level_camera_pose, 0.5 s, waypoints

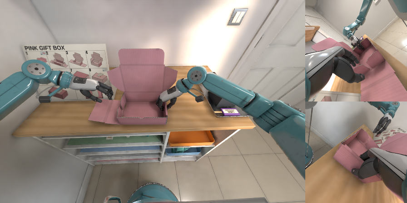R 70 420 333, 0 100 0, -100 0 0, 4, tips 15 45 122, 21 63 125, 4 64 123. L -225 342 329, 31 94 11, -94 33 -13, 39, tips 15 -20 125, 21 -74 125, 4 -74 125. Base. Camera 452, 0 74 67, 100 0 0
R518605333500600500400500500004t500500500i500500500m500500500 L444586332531594511406533487039t500500500i500500500m500500500 B500500500

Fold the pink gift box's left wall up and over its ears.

R518605333500600500400500500000t503525487i499482493m500492496 L425598332554583513419556482039m499500499
